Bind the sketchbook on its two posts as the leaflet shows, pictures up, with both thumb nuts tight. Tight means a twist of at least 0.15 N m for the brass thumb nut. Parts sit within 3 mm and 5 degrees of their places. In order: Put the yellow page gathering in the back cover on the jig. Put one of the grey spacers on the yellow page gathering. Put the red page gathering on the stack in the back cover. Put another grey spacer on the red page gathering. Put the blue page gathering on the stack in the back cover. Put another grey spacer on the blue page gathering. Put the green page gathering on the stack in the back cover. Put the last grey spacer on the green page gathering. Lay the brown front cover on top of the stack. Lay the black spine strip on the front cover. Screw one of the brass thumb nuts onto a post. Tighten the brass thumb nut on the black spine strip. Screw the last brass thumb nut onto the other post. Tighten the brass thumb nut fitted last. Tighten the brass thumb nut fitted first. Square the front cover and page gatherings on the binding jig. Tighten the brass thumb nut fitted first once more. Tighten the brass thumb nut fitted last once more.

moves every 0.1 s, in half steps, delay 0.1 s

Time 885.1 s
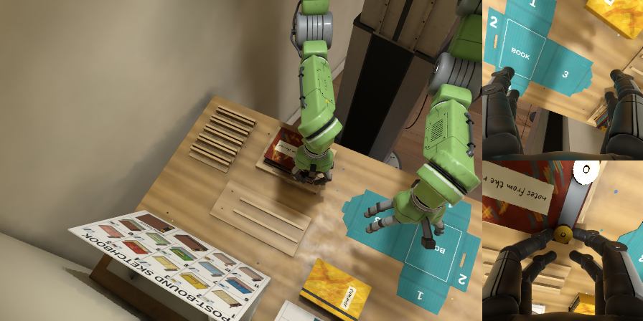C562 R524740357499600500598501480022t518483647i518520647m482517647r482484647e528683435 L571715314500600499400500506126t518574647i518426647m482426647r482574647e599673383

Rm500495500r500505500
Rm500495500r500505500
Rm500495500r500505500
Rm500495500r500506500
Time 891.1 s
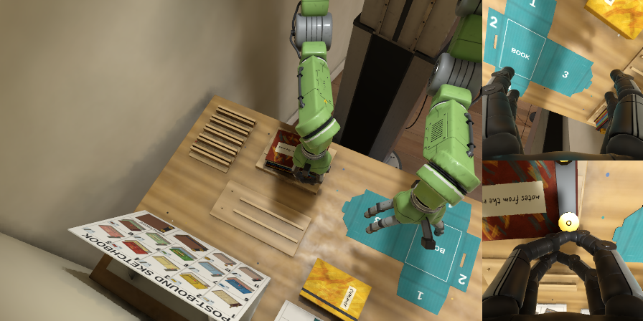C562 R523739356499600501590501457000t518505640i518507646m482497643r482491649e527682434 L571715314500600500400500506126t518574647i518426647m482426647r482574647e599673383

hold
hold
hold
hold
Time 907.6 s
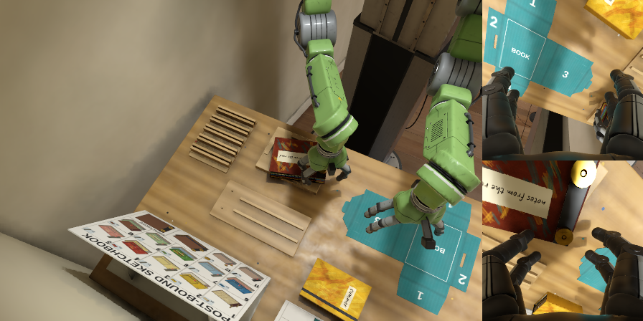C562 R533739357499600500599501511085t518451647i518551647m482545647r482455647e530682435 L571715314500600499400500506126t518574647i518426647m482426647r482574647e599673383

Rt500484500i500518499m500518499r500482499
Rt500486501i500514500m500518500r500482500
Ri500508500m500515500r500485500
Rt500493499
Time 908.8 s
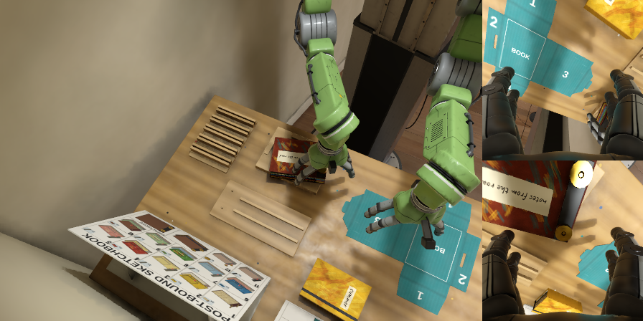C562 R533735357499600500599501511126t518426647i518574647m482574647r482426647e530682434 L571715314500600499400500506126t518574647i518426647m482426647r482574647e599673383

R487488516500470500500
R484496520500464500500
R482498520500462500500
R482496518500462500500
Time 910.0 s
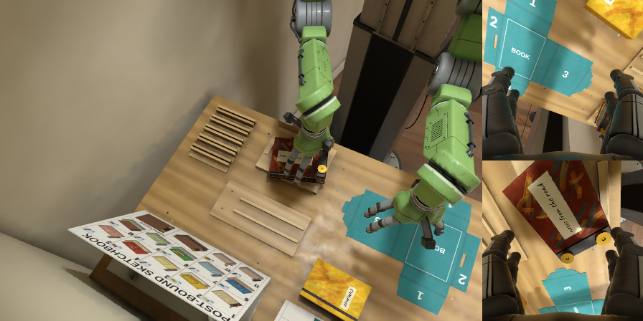C562 R524732368499600499566501575126t518426647i518574647m482574647r482426647e528680444 L571715314500600499400500506126t518574647i518426647m482426647r482574647e599673383

R484504518500462500500
R485504517501462502500
R486504519501464502500
R487504516500464500500
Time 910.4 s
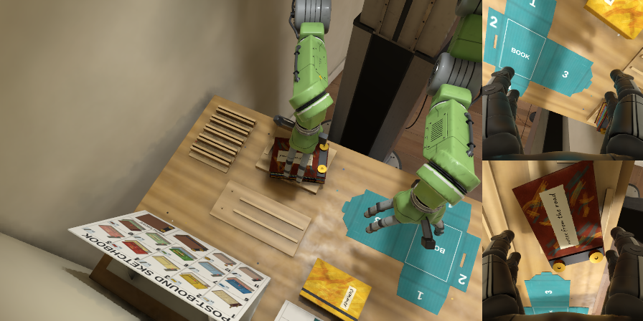C562 R521734371499600500544501590126t518426647i518574647m482574647r482426647e528680447 L571715314500600499400500506126t518574647i518426647m482426647r482574647e599673383

R488506514500466500500
R491516510500474500500
R495526509500482500500
R498534505
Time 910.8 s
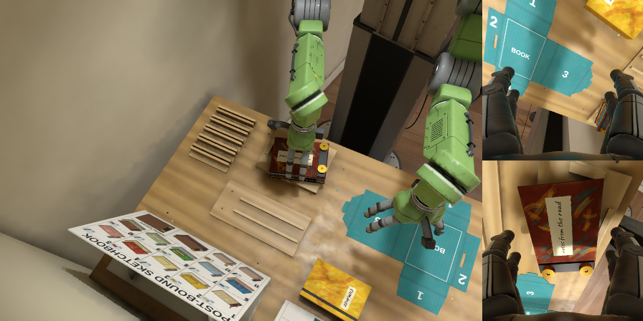C562 R518736373500600500524501597126t518426647i518574647m482574647r482426647e528680449 L571715314500600499400500506126t518574647i518426647m482426647r482574647e599673383

R502534504
R502528504
R502520504
R500510504
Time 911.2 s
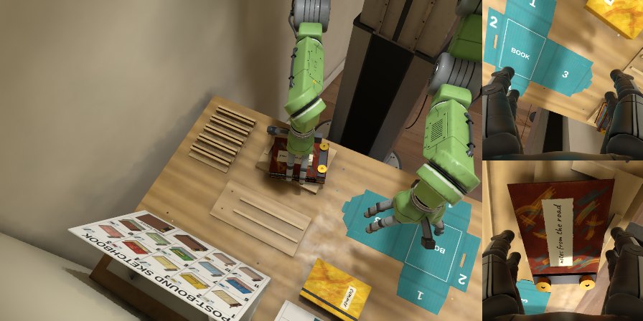C562 R518742374500600500522500598126t518426647i518574647m482574647r482426647e528681450 L570715314500600499400500506126t518574647i518426647m482426647r482574647e599673383

hold
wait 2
Rt500505500i500495500m500495500r500505500
hold
Rt500505500i500496500r500505500
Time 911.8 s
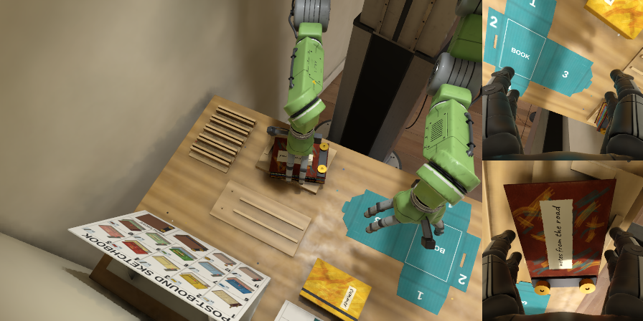C562 R518743374500600499522501598126t518429647i518571647m482571647r482429647e528682450 L571715314500600499400500506126t518574647i518426647m482426647r482574647e599673383

Rt500504500i500496500m500497500r500504500
Ri500496500m500496500r500505500
Rt500503500i500496500r500504500
Rt500503500i500496500m500497500r500504500
Rt500503500i500496500m500496500r500499500
Rt500503500i500496500r500499500
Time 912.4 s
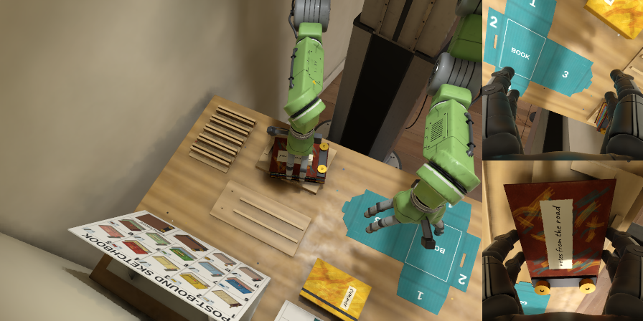C562 R518743374500600500522501598114t518435647i518564647m482565647r482436647e528682450 L571715314500600499400500506126t518574647i518426647m482426647r482574647e599673383

Rt500504500i500495500m500496500
Rt500505500i500495500m500496500
Ri500494500m500495500
Rt500505500i500494500m500495500
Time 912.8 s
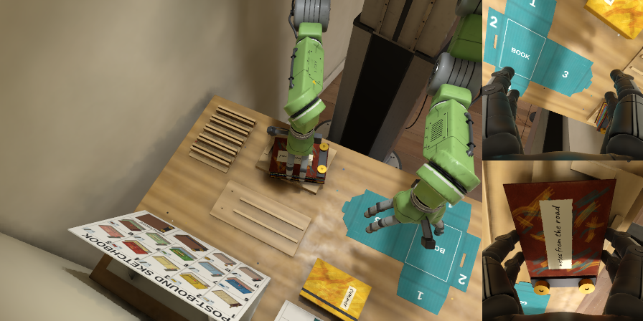C562 R518743374500600499522501598109t518437646i518561646m482562646r482434647e528682450 L571715314500600499400500506126t518574647i518426647m482426647r482574647e599673383

Rt500505501i500493501m500494500
Rt500504501i500492501m500494500
Rt500501501i500497501m500493501
Rt500505501i500494501m500494501r500504501
Rt500509502i500489502m500490502r500511502
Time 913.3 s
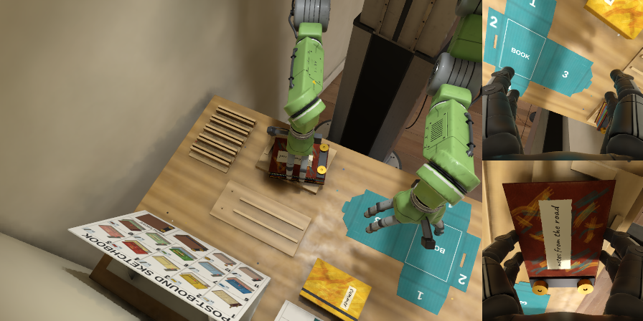C562 R518744374500600499522501598108t518435646i518560646m482560646r482434646e528682450 L570715314500600499400500506126t518574647i518426647m482426647r482574647e599673383

Rt500514502i500482502m500484502r500516503
hold
Rr500512502
Rt500511502m500487501
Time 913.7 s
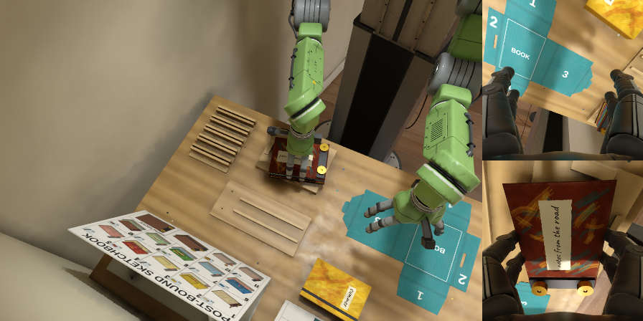C562 R518744374499600499522501598104t518437646i518557647m482557647r482437647e528682450 L571715314500600499400500506126t518574647i518426647m482426647r482574647e599673383

hold
hold
Rr500516502
hold
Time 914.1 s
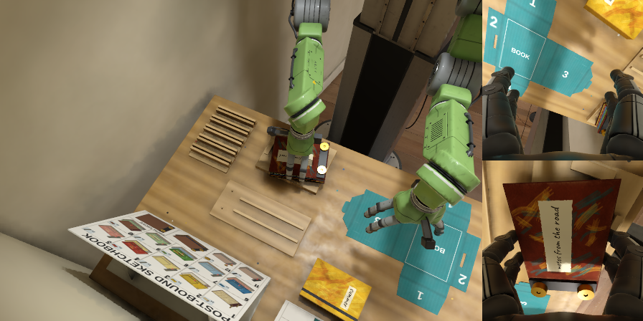C562 R518744374500600500522501598109t518434646i518559646m482559646r482435647e528682450 L570715314500600499400500506126t518574647i518426647m482426647r482574647e599673383

Rt500514502
hold
hold
R500496504498502501500
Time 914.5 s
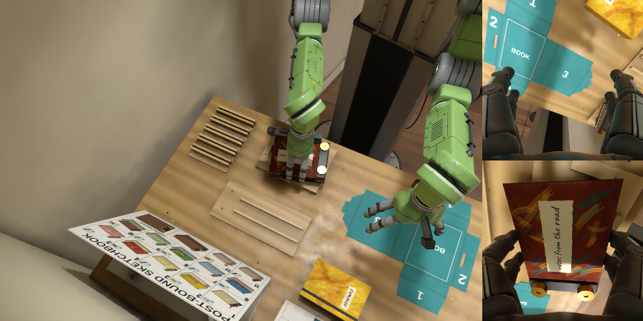C562 R518744374500600500522501598109t518434646i518559646m482559646r482435646e528682450 L571715314500600499400500506126t518574647i518426647m482426647r482574647e599673383

R499496507498506501500
R499498509498510501500
R499498509496510502500i500486501m500486501
R499498509496512502500
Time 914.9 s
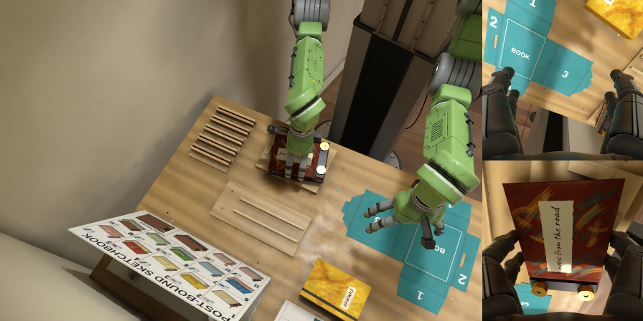C562 R518744375499600499525501597107t518435646i518559646m482559646r482436647e528682451 L571715314500600499400500506126t518574647i518426647m482426647r482574647e599673383

R499498509496512500500
R500498511496512500500t500504501i500498500m500497501r500501500
R498498512496512502500t500509501i500494500m500493501r500505500
R498500512497512503500t500505501i500497501m500496501r500503501
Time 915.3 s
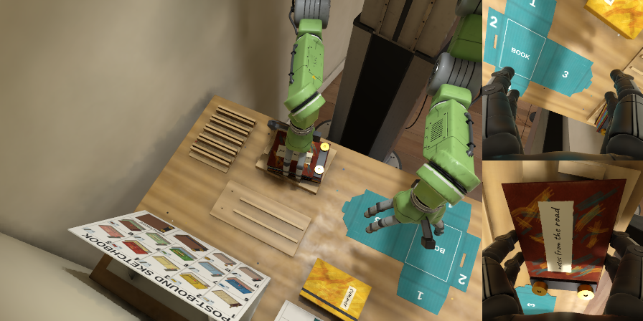C562 R518744376498600496533504594109t518435646i518559646m482560646r482435646e529682455 L571715314500600499400500506126t518574647i518426647m482426647r482574647e599673383

R500500511496512502500t500508502i500491502m500490502r500508502
R500500511496512502500t500513502i500484502m500483502r500514503
R499498509496512502500r500515503
R499498507496512502500
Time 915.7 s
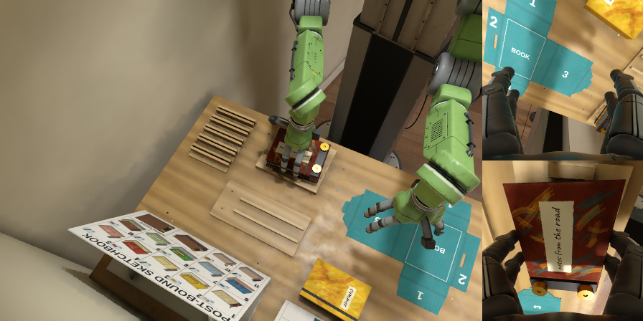C562 R517744378497600494541507591108t518435646i518559646m482559646r482435646e529683458 L571715314500600499400500506126t518574647i518426647m482426647r482574647e599673383

R499498509496512502500
R501498508496510502500
R501498508498508501500
R501498508498506501500
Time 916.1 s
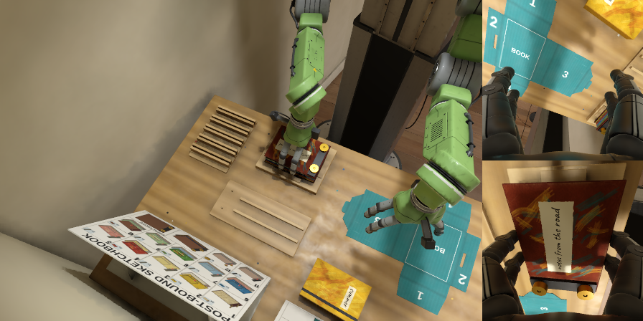C562 R517744379495599491549510587108t518435646i518559646m482559646r482435647e529683460 L570715314500600499400500506126t518574647i518426647m482426647r482574647e599673383

hold
hold
R501496502
hold
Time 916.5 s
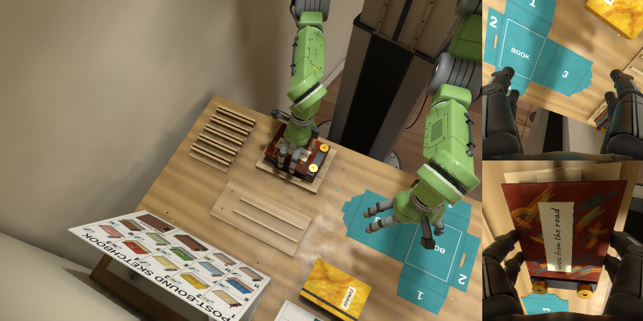C562 R517745380494599491551511585108t518435646i518559646m482559646r482435647e529683462 L570715314500600499400500506126t518574647i518426647m482426647r482574647e599673383

hold
R501496502
hold
R501494502
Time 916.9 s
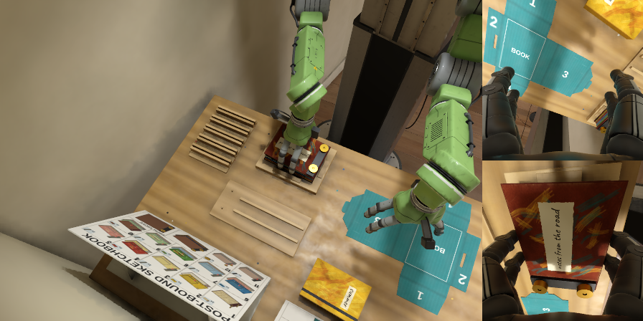C562 R517745380494599491551511586108t518435646i518559646m482559646r482435647e529683462 L570715314500600499400500506126t518574647i518426647m482426647r482574647e599673383

hold
hold
Rr500516502
R501496502
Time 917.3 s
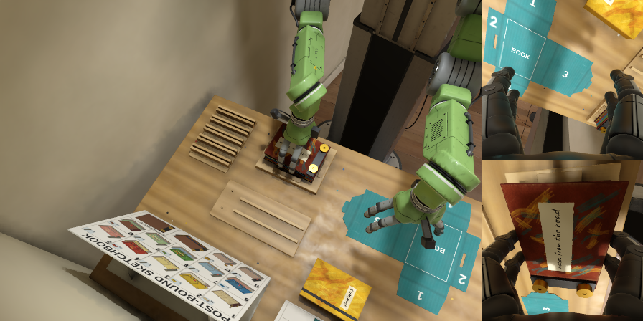C562 R517744380494599491551511586108t518435646i518559646m482559646r482435647e529683462 L570715314500600499400500506126t518574647i518426647m482426647r482574647e599673383

Rr500515502
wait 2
R502498499
R502500499500498500500
R503500497
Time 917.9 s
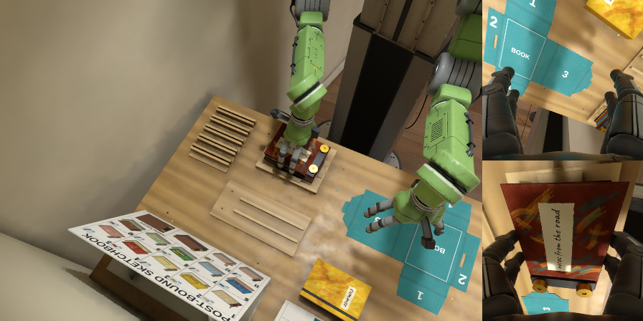C562 R517744380494599491551511586108t518435646i518559646m482559646r482434646e529683461 L570715314500600499400500506126t518574647i518426647m482426647r482574647e599673383

R502502499500498500500
R503502501500498500500r500516503
R501504502
R501504502
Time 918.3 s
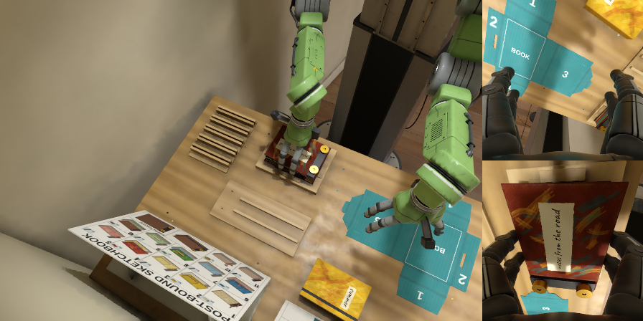C562 R517745379494599490549511586108t518435646i518559646m482559646r482434646e529683461 L570715314500600499400500506126t518574647i518426647m482426647r482574647e599673383

R501506502
R501506502
R503506501
R503506501
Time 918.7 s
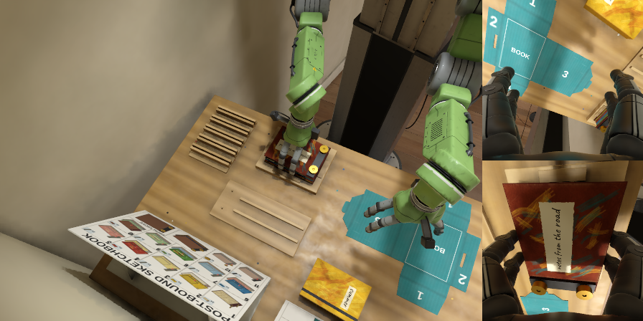C562 R517746379495599490549512586108t518435646i518559646m482559646r482434646e529683461 L570715314500600499400500506126t518574647i518426647m482426647r482574647e599673383

R502506499
hold
hold
hold
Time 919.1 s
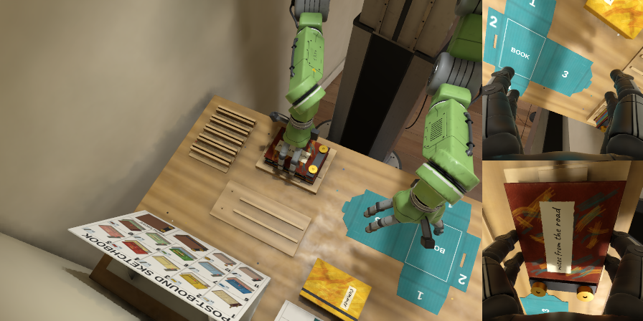C562 R517746379495599490549512586108t518435646i518559646m482559646r482435646e529683461 L570715314500600499400500506126t518574647i518426647m482426647r482574647e599673383

hold
Rt500512502i500485502m500484502r500515503
Rt500506503i500494503m500493503r500508503
Rt500496502i500507502m500507502r500497501
Rt500491500i500514500m500515500r500491500
hold
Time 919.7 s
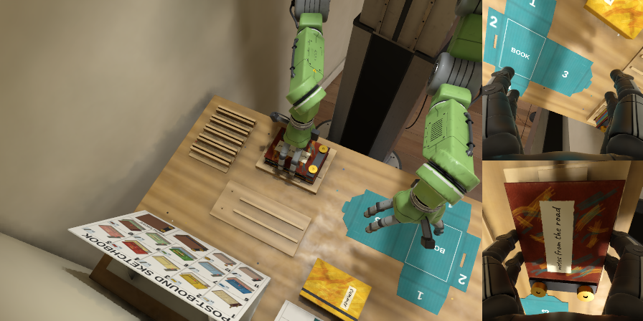C562 R517747379494599490549511586111t518434647i518562648m482561647r482435648e529683461 L570715314500600499400500506126t518574647i518426647m482426647r482574647e599673383

Rt500495499
hold
hold
hold
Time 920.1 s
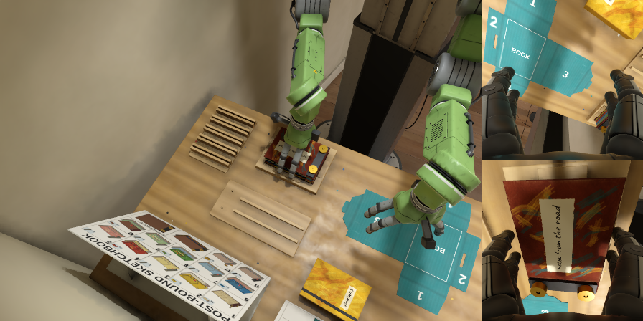C562 R517747379494599491549511586126t518426646i518574647m482574646r482426647e529683461 L571715314500600499400500506126t518574647i518426647m482426647r482574647e599673383

hold
hold
hold
R501500502
R501502502
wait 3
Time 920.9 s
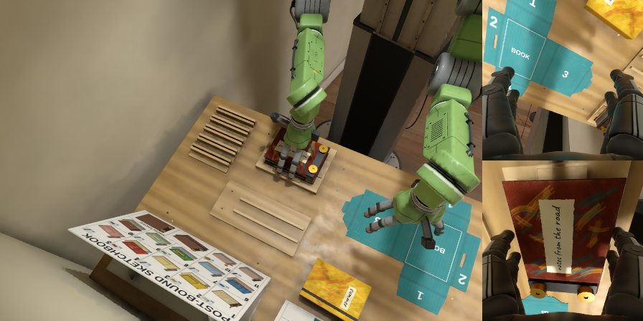C562 R517747379494599491549511586126t518426646i518574647m482574646r482426647e529684460 L570715314500600499400500506126t518574647i518426647m482426647r482574647e599673383

R501494502
R501490502
R501480502
R501474502
R500472500504502498500
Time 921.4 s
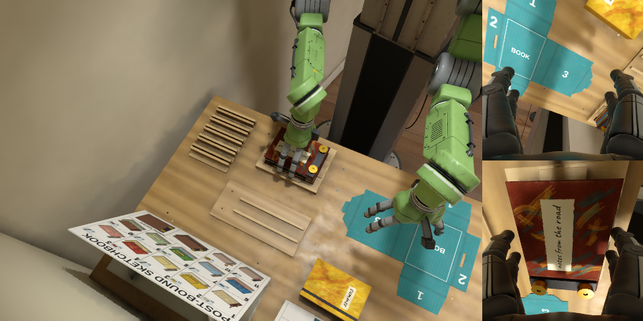C562 R517745379494599491549511586126t518426646i518574647m482574646r482426647e529683461 L570715314500600499400500506126t518574647i518426647m482426647r482574647e599673383

R500474500508504494500
R498474496510506494500
R499478498510506494500
R501482497508506494500
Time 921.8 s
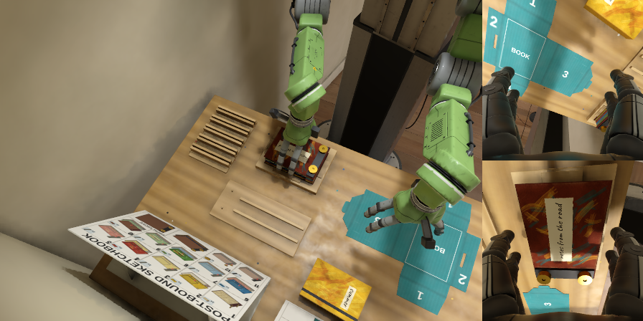C562 R517740378497600495551506586126t518426646i518574647m482574646r482426647e529682457 L571715314500600499400500506126t518574647i518426647m482426647r482574647e599673383

R501488497
R502494499
hold
hold
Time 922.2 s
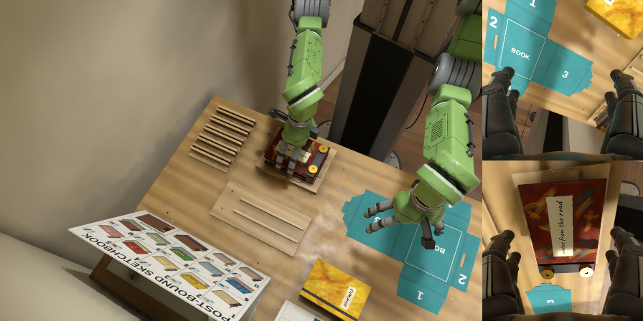C562 R517737378499600499554501584126t518426646i518574647m482574646r482426647e528681454 L571715314500600499400500506126t518574647i518426647m482426647r482574647e599673383

hold
R502498499500506500500t500507500i500494500m500494500r500506500
R503496497500512500500t500512500i500489500m500488500r500511500
R507492491500520500500t500512500i500489500m500488500r500511500
R509492485500528500500t500509500i500489500m500489500r500510500
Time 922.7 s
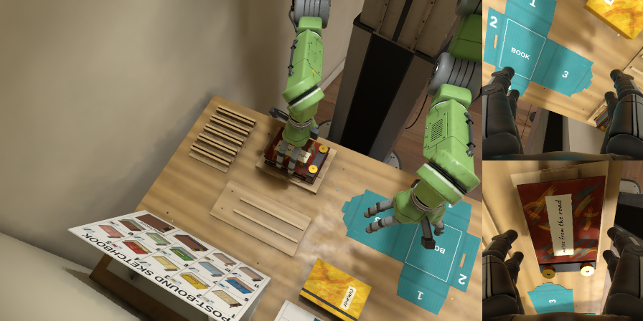C562 R517737377499600499557501582118t518433647i518567647m482567647r482433647e528681453 L570715314500600499400500506126t518574647i518426647m482426647r482574647e599673383

R509492481500532500500t500506500i500489500m500488500r500510500
R509492481500534500500t500504500i500489500m500488500r500510500
R510492478500536500500t500505500i500489500m500488500r500510500
R509492481500536500500t500507500i500489500m500488500r500510500
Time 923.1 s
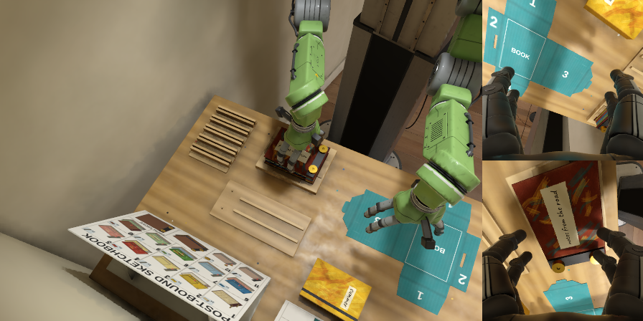C562 R519735373499600499573501568094t518443647i518553647m482552647r482446647e528681449 L570715314500600499400500506126t518574647i518426647m482426647r482574647e599673383

R509492481500536500500t500508500i500489500m500488500r500510500
R511492480500536500500t500508500i500489500m500488500r500511500
R510496478500536500500t500509500i500488500m500488500r500511500
R510500478498534501500t500509500i500488500m500489500r500512500
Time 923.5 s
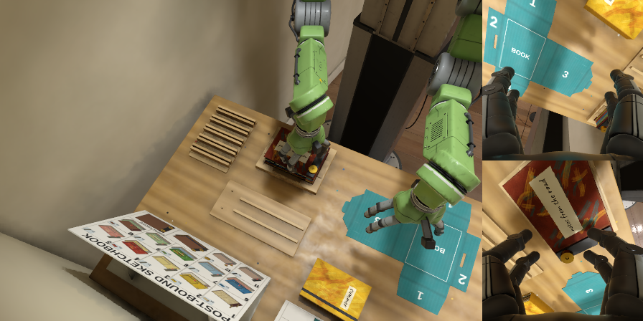C562 R521734369499600500588501547072t518452647i518540647m482538647r482458647e528681445 L571715314500600499400500506126t518574647i518426647m482426647r482574647e599673383

R510502478498534501500t500508500i500495500m500495500r500512500
R510500478499536498500t500511500i500494500m500496500r500506500
R510498478499536498500t500512500r500505500
R510500478500536500500t500502500i500493499m500494499r500506499
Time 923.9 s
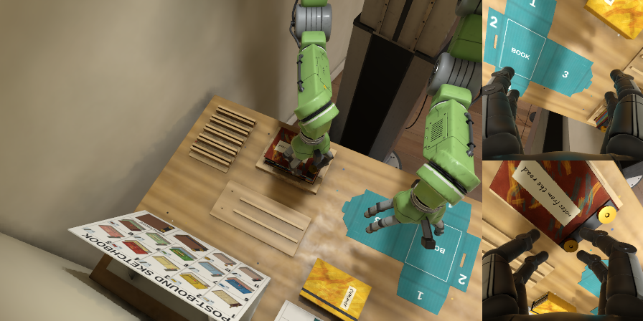C562 R523734363499600500597501523051t518464647i518530647m482529647r482471647e528682440 L571715314500600499400500506126t518574647i518426647m482426647r482574647e599673383

R509502479498534501500t500504498i500489497m500490497r500511497
R507504480498534501500t500502500i500499500m500499500r500501500
R507512486500526500500t500506499i500497499m500498499r500503499
R506520493500516500500t500502501i500506501m500506501r500495501
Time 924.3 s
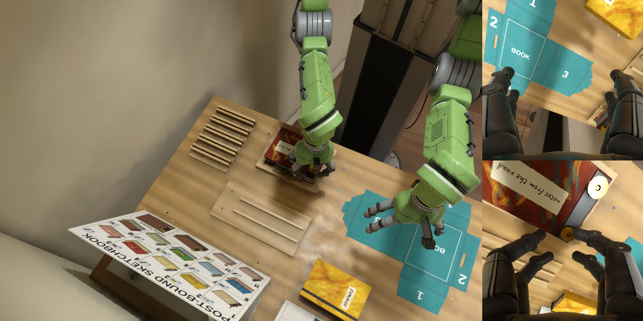C562 R524735358499600500600501499035t518471646i518521645m482521645r482478646e528682436 L571715314500600499400500506126t518574647i518426647m482426647r482574647e599673383

R504520498
R503516501m500504501
hold
hold
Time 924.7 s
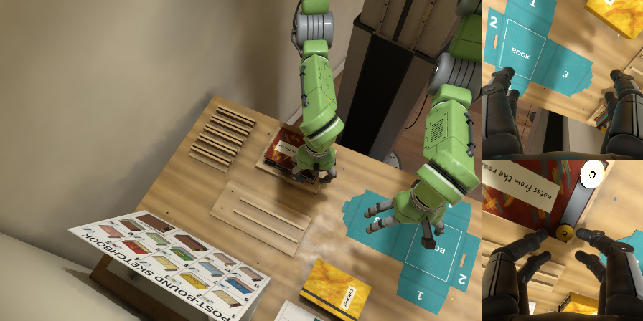C562 R525739357499600501600501491038t518473647i518526646m482526646r482474647e528682435 L571715314500600499400500506126t518574647i518426647m482426647r482574647e599673383

hold
R502500504t500502500i500498500m500498500r500502500
R503502503t500506499i500493499m500493499r500507499
R503504503500502500500t500501500i500499500m500499500r500501500
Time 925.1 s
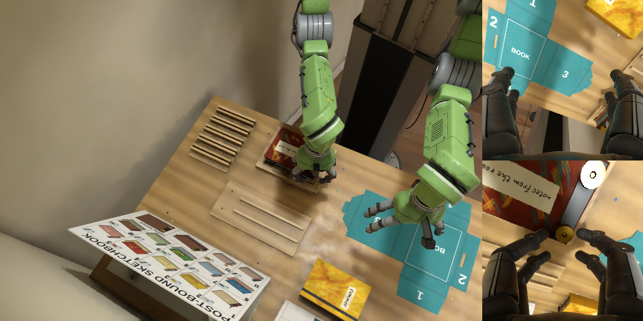C562 R525739357499600500600501492036t518474647i518526646m482526646r482475647e528682435 L571715314500600499400500506126t518574647i518426647m482426647r482574647e599673383

R503504503t500501500i500500501m500500501
Rt500499501i500501501
Rt500499500r500499500
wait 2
R499500503
R498500501t500501500
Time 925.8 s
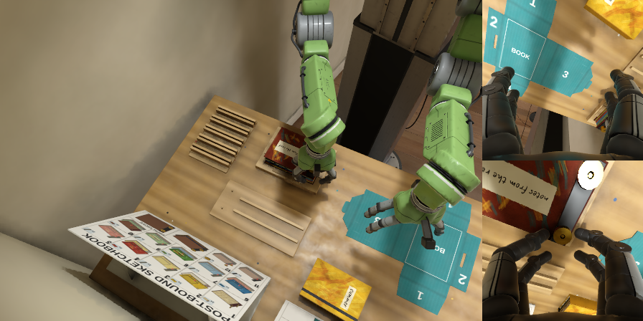C562 R526740357499600500600501491034t518475647i518524647m482525647r482475646e528683435 L571715314500600499400500506126t518574647i518426647m482426647r482574647e599673383

hold
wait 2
Rt500505500i500494500m500494499r500505500
hold
Rt500505500i500494500m500494500
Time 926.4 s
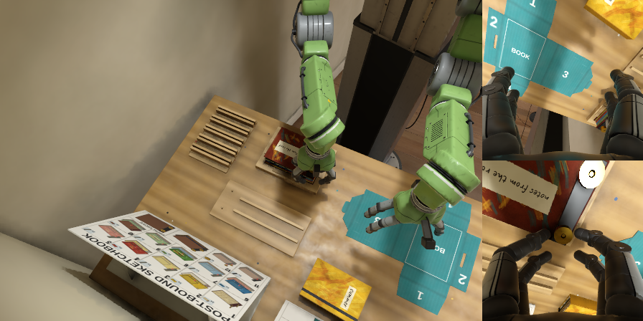C562 R526740357499600500600501491030t518477647i518523647m482524647r482476646e528683435 L571715314500600499400500506126t518574647i518426647m482426647r482574647e599673383

Rt500505500i500499499m500495500r500505500
Rt500505500i500500499m500495500
Rt500500499m500495500r500505500
Rt500499500m500495500r500505500
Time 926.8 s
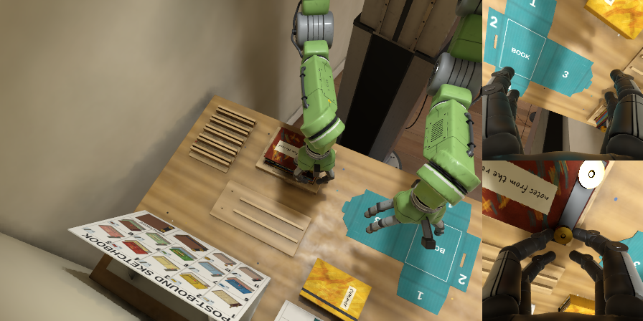C562 R526740357499600500600501491023t518483647i518521647m482516647r482482646e528683435 L571715314500600499400500506126t518574647i518426647m482426647r482574647e599673383

Rm500495500r500505500
Rm500495500r500505500
Rm500495500r500505500
Rm500495500r500505500
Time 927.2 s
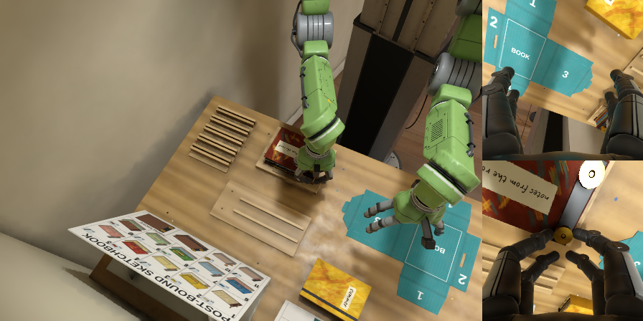C562 R526740357499600500600501491024t518481647i518521647m482511647r482488647e528683435 L571715314500600499400500506126t518574647i518426647m482426647r482574647e599673383

Rm500495500r500505500
Rr500505500
Rt500507497i500491497m500492496r500508496
Rt500515494i500481493m500482490r500517490
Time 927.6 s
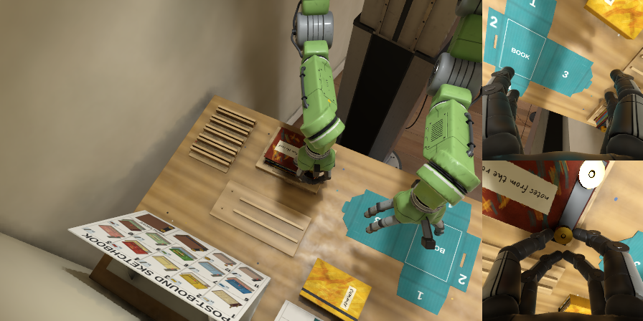C562 R526740357499600500600501491024t518482647i518521646m482506647r482493647e528683435 L571715314500600499400500506126t518574647i518426647m482426647r482574647e599673383

Rt500520491i500472488m500473483r500525484
Ri500475489m500476485
Rt501516493m500476485r500523487
hold
R499500503500502500500
R499500503500508500500
